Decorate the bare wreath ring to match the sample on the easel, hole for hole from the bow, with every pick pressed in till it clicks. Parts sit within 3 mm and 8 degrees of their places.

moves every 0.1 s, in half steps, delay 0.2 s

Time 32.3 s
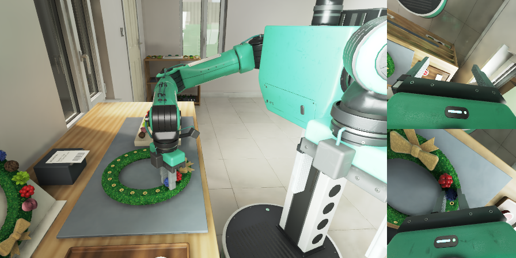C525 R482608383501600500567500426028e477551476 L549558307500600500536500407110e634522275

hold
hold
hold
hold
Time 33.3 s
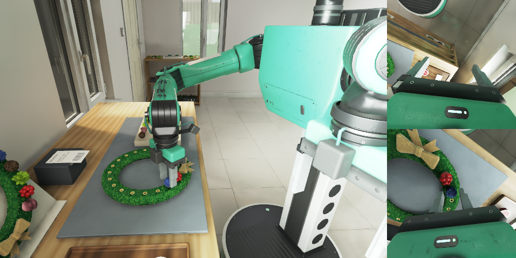C525 R482604383501600500567500426039e476549476 L549558307500600500536500407110e634522275

R476468570500506500500
R471482586500506500500
R468494595500506500500
R465498600500508500500e503492595
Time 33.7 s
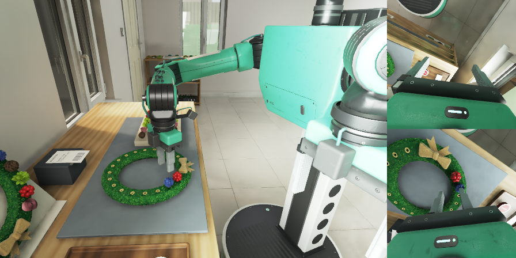C525 R479595391500600500564500423039e474544484 L549558307500600500536500407110e634522275

R464500602500508500500
R462498604501508498500
R462500604501508498500
R464500602500508500500
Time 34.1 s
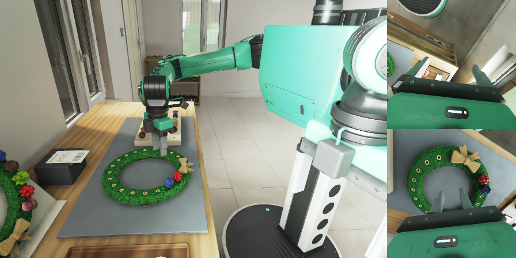C525 R471595414500600500560500420039e476543510 L549558307500600500536500407110e634522275

R464500602500508500500
R462498601502508501500e527484582
R465498603502508501500e532482583
R468498602500506500500e535484580
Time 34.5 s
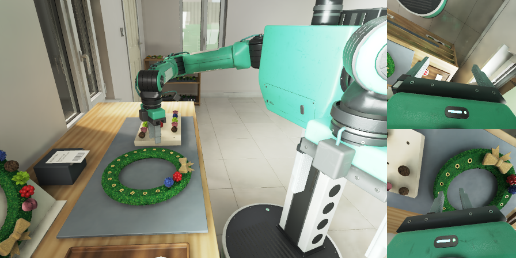C525 R462595435501600500555500416039e481541529 L549558307500600500536500407110e634522275

R465498603500506500500e539486575
R462500604500508500500e540486569
R462500604500508500500
R464500605500508500500
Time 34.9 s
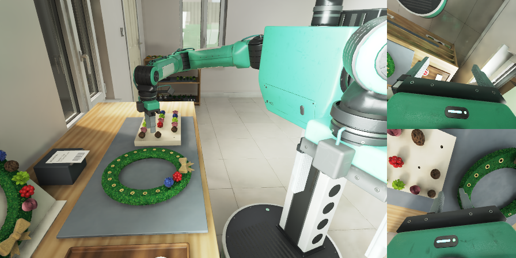C525 R456595454500600500551500414039e487538542 L549558307500600500536500407110e634523275

R463500599500508500500
R465502591502508501500
R469510582502506501500
R473520570500506500500
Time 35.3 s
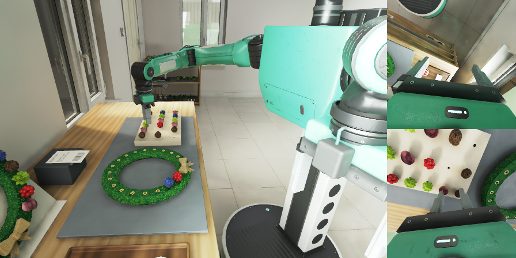C525 R447595478501600500545499411039e498535557 L549558307500600500536500407110e634522275

R482536548
R493546526502504501500
R501548510502502501500e498508496
R503538502
